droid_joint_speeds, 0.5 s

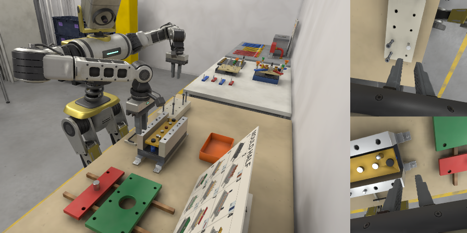R joints 110 50 -110 108 -80 82 52, 425 -216 1009, 0 0 -100, 6 -100 0, 25. L joints 128 77 -115 135 -75 93 148, 297 280 1051, 0 0 -100, -100 -3 0, 23. Torso joints 439. Base. Camera 832 -778 1436, -39 79 -47, 88 47 6

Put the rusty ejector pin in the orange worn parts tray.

[-0.08, -0.69, 0.08, -0.30, 0.10, -0.08, 0.37, 0.81, 0.00, 0.00, 0.00, 0.00, 0.01, 0.00, 0.00, 0.79, -0.002, 0.000, 0.000, 0.000]
